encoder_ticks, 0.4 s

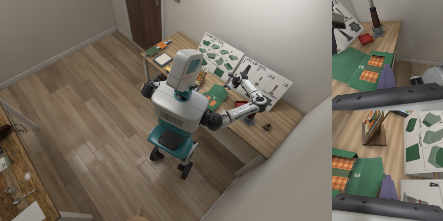R joints 99 42 -116 82 -66 45 -46, 601 -172 73, 27 41 -87, 95 -29 16, 0. L joints 35 28 -57 118 -117 62 -21, 357 -88 58, 5 -77 -64, -100 -6 -1, 0. Torso joints 316. Base. Camera -552 -260 1365, 44 27 -85, 51 -86 -1
3173,2522,731,2977,1294,2555,1524,0,2443,2362,1404,3388,716,2749,1815,0,316,0,0,2048

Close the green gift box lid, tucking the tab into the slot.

3223,2545,731,3034,1343,2622,1557,40,2443,2362,1402,3385,715,2751,1815,0,316,0,0,2048
